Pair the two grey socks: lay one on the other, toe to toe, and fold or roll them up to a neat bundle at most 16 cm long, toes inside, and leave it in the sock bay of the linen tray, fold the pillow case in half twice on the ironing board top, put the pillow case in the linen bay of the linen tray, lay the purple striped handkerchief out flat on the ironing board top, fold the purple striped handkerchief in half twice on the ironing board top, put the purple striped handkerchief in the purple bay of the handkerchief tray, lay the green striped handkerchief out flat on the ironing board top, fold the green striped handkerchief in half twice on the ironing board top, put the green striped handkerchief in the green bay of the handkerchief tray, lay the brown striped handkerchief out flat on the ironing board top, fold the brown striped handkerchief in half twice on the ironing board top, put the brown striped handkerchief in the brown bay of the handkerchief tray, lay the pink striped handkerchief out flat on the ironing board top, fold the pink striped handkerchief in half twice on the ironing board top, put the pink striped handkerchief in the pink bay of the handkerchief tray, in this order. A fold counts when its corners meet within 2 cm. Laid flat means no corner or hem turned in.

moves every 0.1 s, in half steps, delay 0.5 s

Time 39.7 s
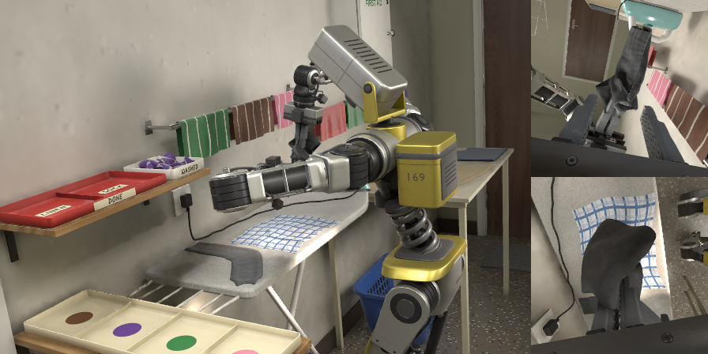C514 R517590706483598512583520448004e579540748 L510598689547500588412500547052e471585571

L503502513
hold
hold
hold
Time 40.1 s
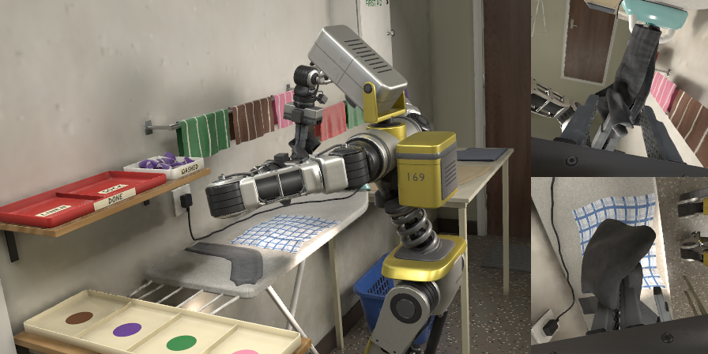C514 R517590706483598511583520448004e579540748 L515598699547500588412500547050e468591582

hold
Re494510505 L502500499499500498488
hold
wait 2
L500500500500500500487
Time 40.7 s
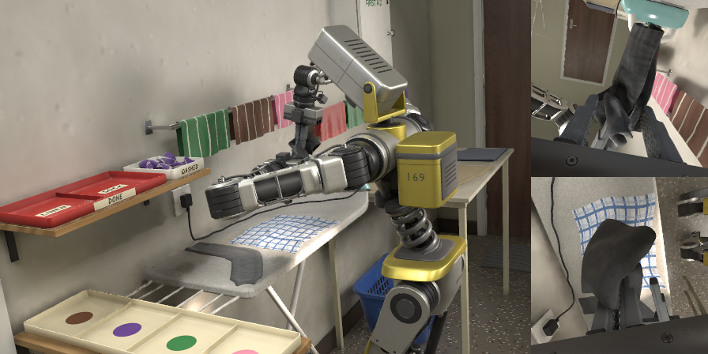C514 R517590706483598511583520448004e579540748 L516598701546500589411499546050e467592584

hold
hold
hold
L500500500501500502490
